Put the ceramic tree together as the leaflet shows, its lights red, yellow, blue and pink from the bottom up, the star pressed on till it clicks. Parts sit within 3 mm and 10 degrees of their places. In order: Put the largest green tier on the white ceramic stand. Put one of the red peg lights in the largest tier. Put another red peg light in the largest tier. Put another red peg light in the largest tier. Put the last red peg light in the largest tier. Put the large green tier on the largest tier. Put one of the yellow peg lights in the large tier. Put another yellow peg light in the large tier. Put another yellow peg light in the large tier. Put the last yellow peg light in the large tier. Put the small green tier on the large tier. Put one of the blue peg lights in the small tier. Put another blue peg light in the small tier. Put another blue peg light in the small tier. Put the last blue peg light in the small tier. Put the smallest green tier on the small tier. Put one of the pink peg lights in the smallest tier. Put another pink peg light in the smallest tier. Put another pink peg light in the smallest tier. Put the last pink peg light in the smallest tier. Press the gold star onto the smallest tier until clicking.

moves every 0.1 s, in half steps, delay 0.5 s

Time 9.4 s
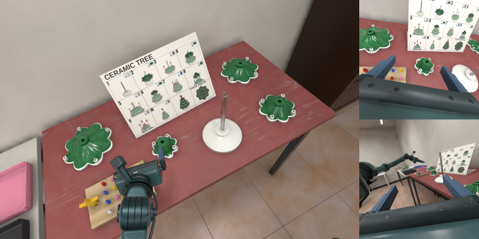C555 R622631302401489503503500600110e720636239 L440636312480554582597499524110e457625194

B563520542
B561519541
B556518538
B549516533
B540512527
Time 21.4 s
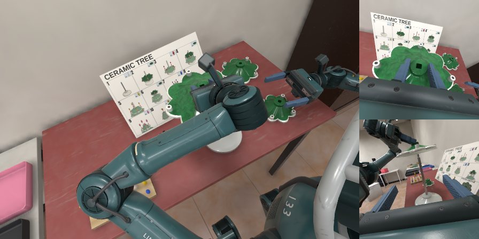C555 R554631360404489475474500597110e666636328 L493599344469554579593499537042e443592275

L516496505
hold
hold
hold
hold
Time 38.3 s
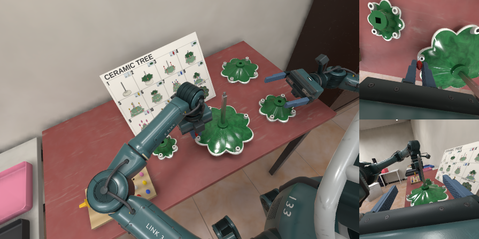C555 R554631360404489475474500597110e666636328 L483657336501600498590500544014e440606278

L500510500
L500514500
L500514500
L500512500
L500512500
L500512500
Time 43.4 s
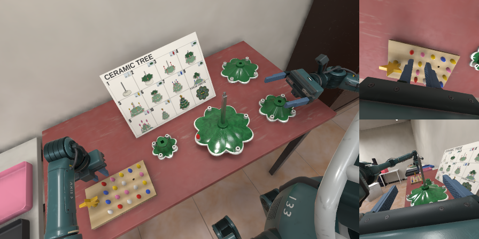C555 R554631360404489475474500597110e666636328 L395661303501600499590500544028e424616234

L500526500
L502518501
hold
L500504500
L500502500500500500496
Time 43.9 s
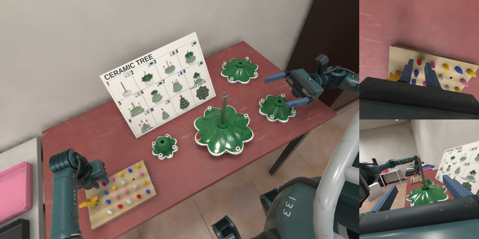C555 R554631360404489475474500597110e666637328 L391674301501600499590500544028e424619233

hold
L500502500500500500496
L500502500500500500496
L500502500500500500496
L500502500500500500496
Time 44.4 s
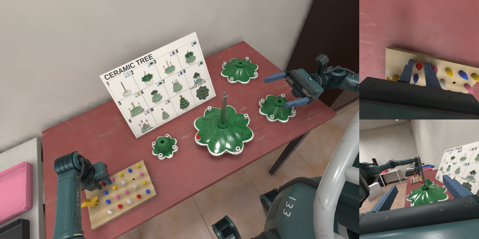C555 R554631360404489475474500597110e666637328 L391678301501600499590500544028e424620233

L500502500500500500496
L500502500500500500496
hold
L498502499500500500496
L498502499500500500505
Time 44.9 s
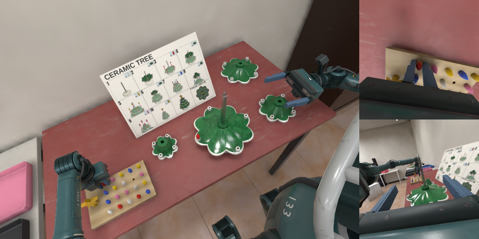C555 R554631360404489475474500597110e666637328 L392678301501600499590500544018e424620233

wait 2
L499494502
L499486502
L501474503
L502466501
L500452500
L501442503
L512430512
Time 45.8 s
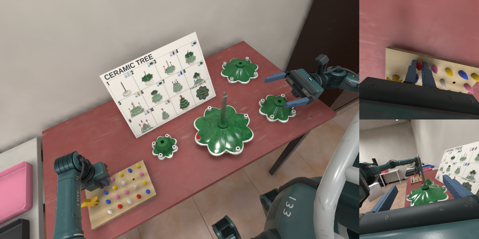C555 R554631360404489475474500597110e666637328 L391678301501600499590500544014e424620233

L526426522
L551446539
L571472556
L582490562498500499500
L584494566
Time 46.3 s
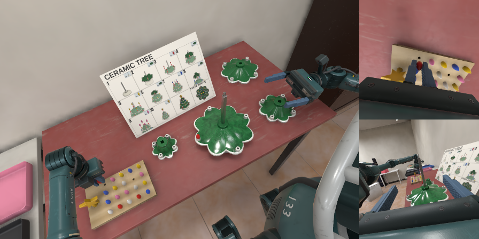C555 R554631360404489475474500597110e666637328 L391668301501600499590500544014e424617233

L582494565e508484549
L582494565e512482554
L582494565
L582496565
L584492566
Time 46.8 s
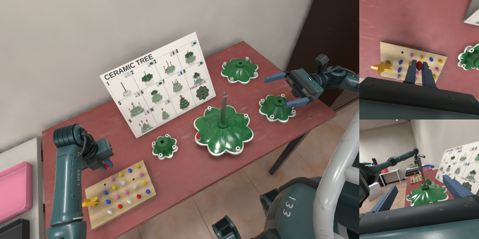C555 R554631360404489475474500597110e666637328 L405656312501600498590500544014e425613241

L583494563501500498500
L583494563
L583496563
L583496561
L586498558
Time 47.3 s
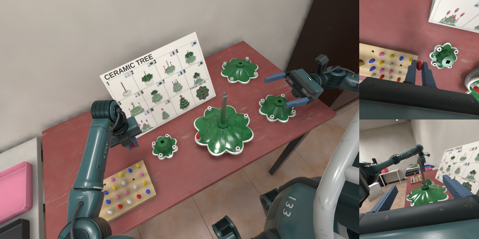C555 R554631360404489475474500597110e666636328 L427655330501600498590500544014e428610256

L590500556
L591500554e552488561
L593500551
L591500547
L591504542
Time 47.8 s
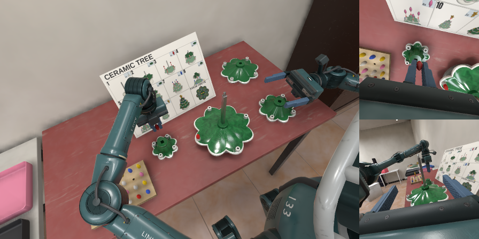C555 R554631360404489475474500597110e666636328 L449653346501600498590499544014e437608274

L592504541
L583504537
L569504532
L557510525
L546516520
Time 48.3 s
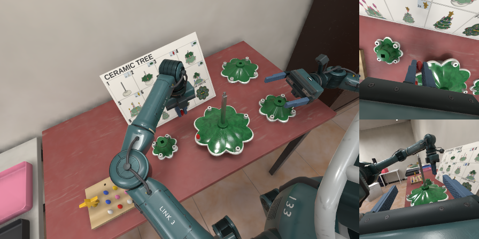C555 R554631360404489475474500597110e666636328 L473653360501600498590500544014e451606290

L529516515
L517510510
L510504503
hold
L500500500
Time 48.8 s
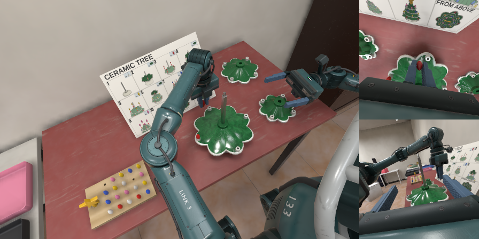C555 R554631360404489475474500597110e666636328 L493655369501600498590499544014e466606301

hold
hold
L499506502
L499512502
L499516502
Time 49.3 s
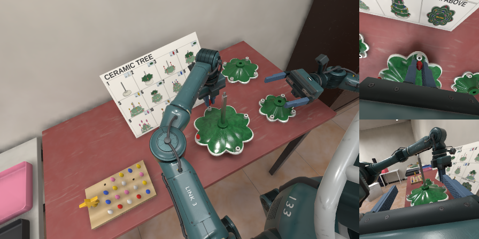C555 R554631360404489475474500597110e666636328 L498657371501600499590499544014e470608303

L499516502
L499516502
L500514500
L500514500
L500514500
L500514500
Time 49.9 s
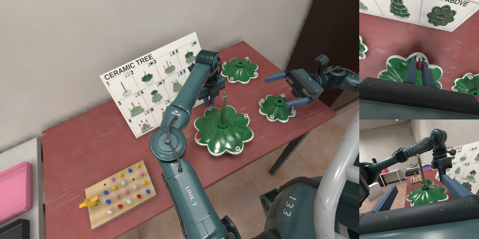C555 R554631360404489475474500597110e666636328 L498659371501600499590499544014e470609303

L500512500
hold
hold
hold
L500502500500500500514
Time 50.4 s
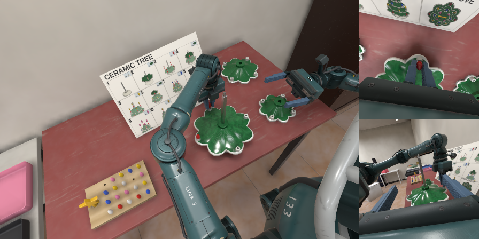C555 R554631360404489475474500597110e666636328 L498663371502600498590499544014e469611303

hold
hold
hold
hold
hold
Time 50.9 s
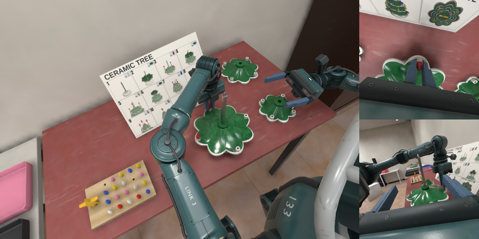C555 R554631360404489475474500597110e666636328 L498664371501600499590499544014e469611303

L500492500
L499482502
L500466500
L498454499
L483454490500502500500
L464464479500506500500
L439478466500508500500
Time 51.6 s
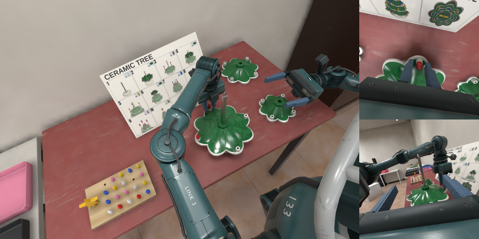C555 R554631360404489475474500597110e666636328 L498664371501600499590499544028e469611303

L422490456500510500500
L409498449500512500500
L407500445500514500500
L410500444499516502500
L415502440499518502500
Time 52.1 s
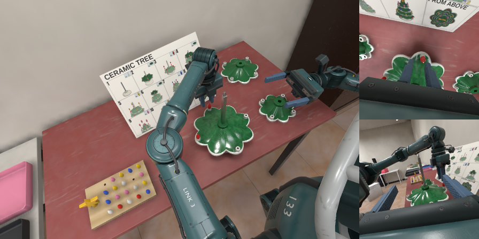C555 R554631360404489475474500597110e666636328 L494654369501600499591499542028e467606301

L418502435500522500500
L419502429498526499500
L425504426498532499500
L429506423499536502500e453506419
L437506426499536502500e461504421
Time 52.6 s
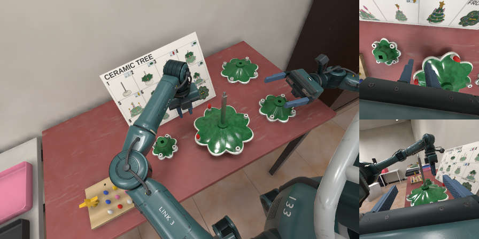C555 R554631360404489475474500597110e666636328 L472653356501600499595499531028e447606287

L445504428500536500500
L448506427498536499500
L446508426498538499500
L449508428500538500500
L449510428500538500500
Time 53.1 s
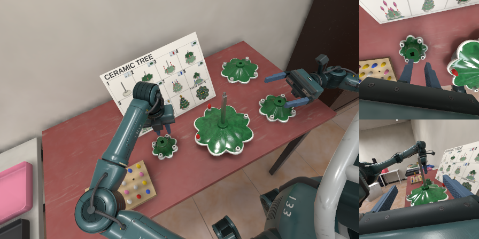C555 R554631360404489475474500597110e666636328 L451654339500600499600500506028e432609267

L450508427499536502500
L449508428497536501500
L449506428498536499500
L449508428500538500500
L450508427500538500500
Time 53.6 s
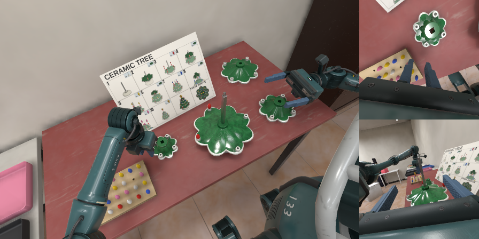C555 R554631360404489475474500597110e666636328 L438656320500600499596500473028e425612246

L449508426500538500500
L451512429500536500500
L456518437499534502500
L469536454497524501500
L480554472498514499500
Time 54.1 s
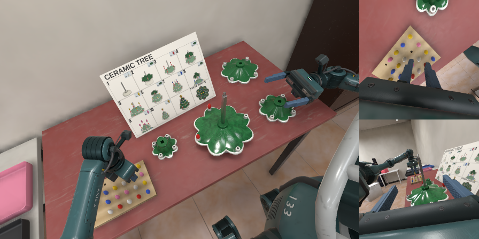C555 R554631360404489475474500597110e666636328 L425658302499600499582500442028e424617226

L491562488500508500500
L496556495
L500544500
L500536500
L500526500
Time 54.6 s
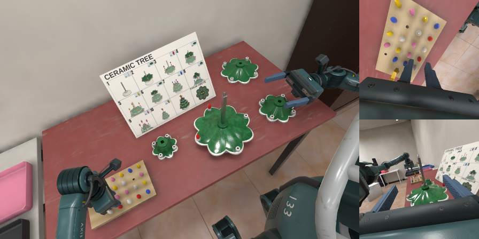C555 R554631360404489475474500597110e666636328 L414662285499600499561500421028e427621210

L498518499
L500510500
L500504500
hold
L500500500500500500496
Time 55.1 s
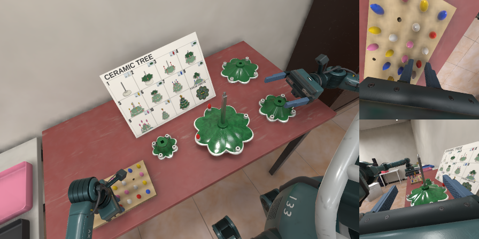C555 R554631360404489475474500597110e666636328 L413676284499600499558500419028e428623208

hold
L500500500500500500496
hold
L500500500500500500496
hold
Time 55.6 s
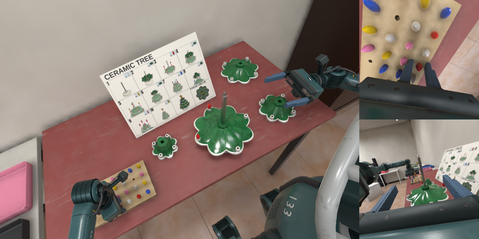C555 R554631360404489475474500597110e666636328 L413678284499600499558500419028e428623208

L500500500500500500496
hold
L500500500500500500496
hold
L500500500500500500496
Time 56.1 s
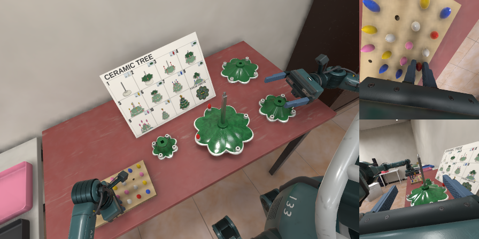C555 R554631360404489475474500597110e666636328 L413678284499600499558500419016e428623208

L500500500500500500505
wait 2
L500494500
L500484500
L500474500
L500466500
L500452500
L502440501
L515432506
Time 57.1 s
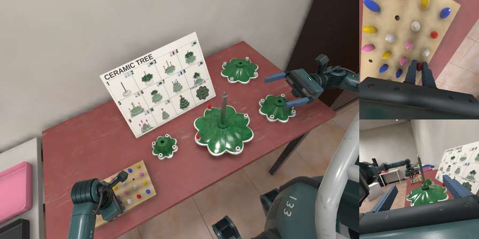C555 R554631360404489475474500597110e666636328 L413678284499600499558500419014e428623208

L534428513
L564448526
L586476535
L598494539e492484537
L598496539e492480542
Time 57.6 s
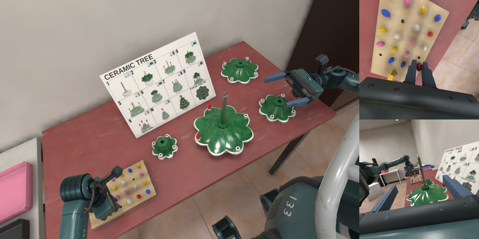C555 R554631360404489475474500597110e666636328 L413666284499600499558500419014e428622208

L598496539
L599498540
L598496539
L599496537
L599498537
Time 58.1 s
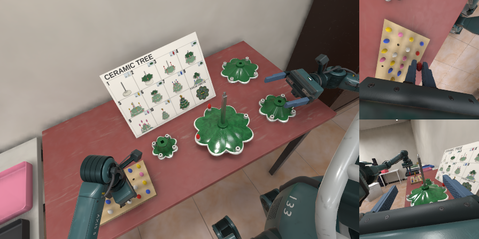C555 R554631360404489475474500597110e666636328 L432656292498600499558500419014e426619216

L600498538501498498500e509472587
L600498538e516468591
L600496538e523470595
L598496539e531476597
L597496541e539476595
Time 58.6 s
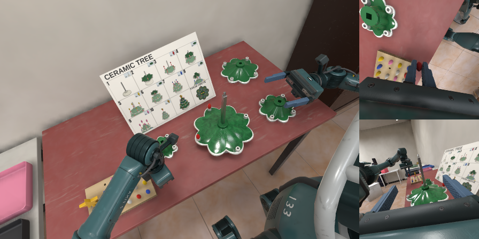C555 R554631360404489475474500597110e666636328 L458655302498600499558500419014e424614233

L597496541e547476593
L598496539
L591496535
L583500533
L569506529
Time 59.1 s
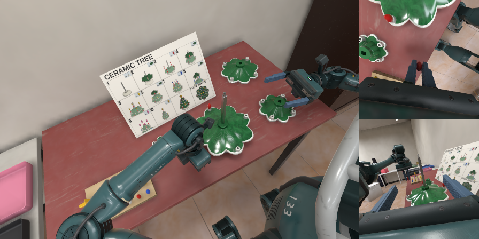C555 R554631360404489475474500597110e666636328 L484655312499600499559500419014e429607257

L558510527
L550514522
L544514519
L531512514
L517508510
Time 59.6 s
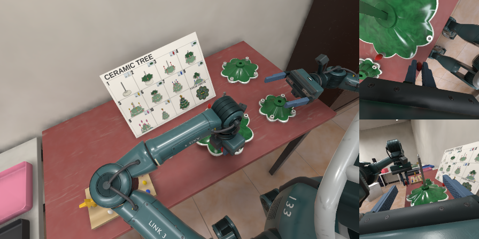C555 R554631360404489475474500597110e666636328 L508654321499600499559500419014e443602280

L507504504
L503502502
hold
L500500500
hold
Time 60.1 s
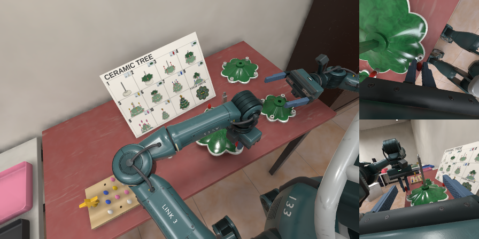C555 R554631360404489475474500597110e666636328 L519657326499600499559500419014e452602290

L501506498
L502512497
L504514498
L503514499
L500514500
L500514500
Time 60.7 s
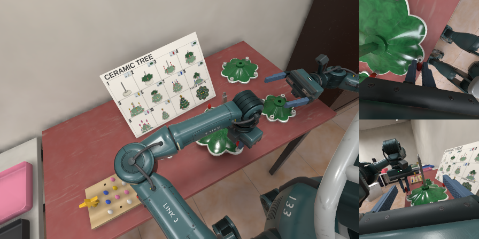C555 R554631360404489475474500597110e666636328 L520658327499600499559500419014e453602291

L500512500
L500512500
L500512500
L500512500
hold
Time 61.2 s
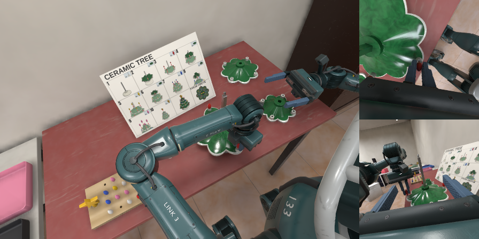C555 R554631360404489475474500597110e666636328 L520662326499600499559500419014e453604291

hold
hold
L498502499500500500515
L498502499500500500514e501494498
hold
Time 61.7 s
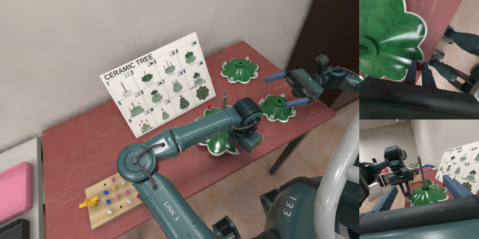C555 R554631360404489475474500597110e666636328 L520664326499600499559500419014e453606292

hold
hold
hold
R502500504500502500500 L500492500
R504500509499506497500 L500482500
R509500519500510496500 L500466500
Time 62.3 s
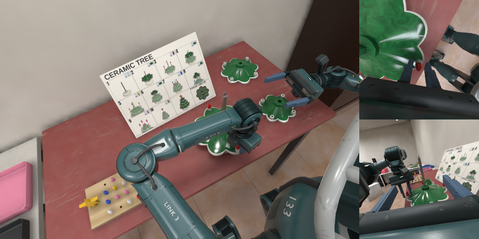C555 R554631360404489475474500597110e666636328 L520665326499600499559500419028e453605292

R513502529500514493500 L498456499
R518502541498522492500 L484456495500494500500
R523502548499528490500 L465462489501486498500
R527502556498530487500 L439478478502476497500
R529500561499532486500 L422492470504470498500
R530500564499534486500 L411502466504466498500
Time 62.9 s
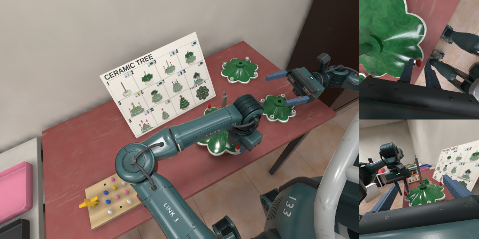C555 R555631363403491479479501598110e667635327 L520660326499600499559500419028e453603291

R531500562498536487500 L408502464505464496500
R532502561496534486500 L409502465505464496500e440512404
R531504562498534485500 L411502466505464499500e450512403
R528506563498534485500 L413504470505464499500e461516405
R526506562496534486496 L415504471505464499500
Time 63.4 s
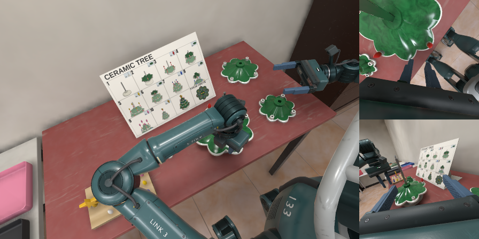C555 R562631377400502505506503600110e671627323 L506653321501600502573501432028e444601281

R521504554495530488500 L425504474505468499500
R516504544494526490496 L437506477504472500500
R512506542493524491496 L443506478504474500500
R512506542493522491496 L445504479504476500500
R512506539493522491496 L447504480504478500500
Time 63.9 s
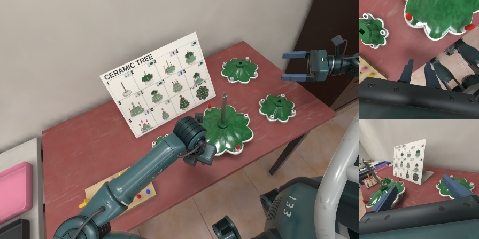C555 R570632393408515535536503593110e673621319 L482654312503600508591501459028e429605256

R512506542493524491496 L445506479505476499500
R510508550492530490496 L437506477507470500500
R509510556490532489496 L431506475509466501500
R508512561488534488496 L425508474511464502500
R508514561488536488496 L424508471511464502500
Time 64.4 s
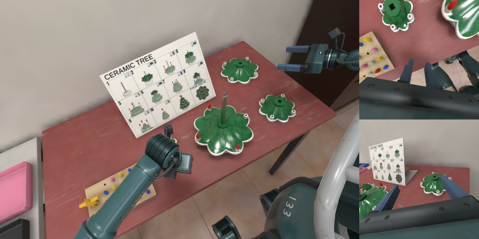C555 R574633405419525553556503583098e672625322 L465655305501599513598501483028e425611237

R507512560488536488496 L424508471509464501500
R508512558488534488496 L424508471508466502500
R506510552488530488496 L428512472508466502500
R505510547489528491496 L435518476508468502500
R503508539491524492496 L455538482506478501500
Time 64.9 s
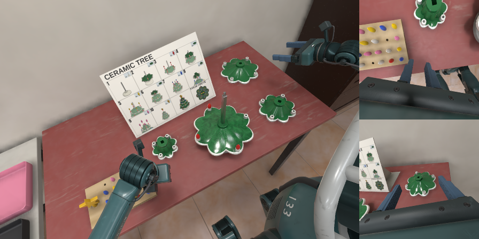C555 R577636418439537570576503565089e665636330 L447657298496598520599501511028e425617219

R502508529492518493496 L474558489504488500500
R500504519496512495496 L489562496
R501502510498508496496 L497552498
R500500504498504499496 L500542500
R502500501500500500496 L500534500
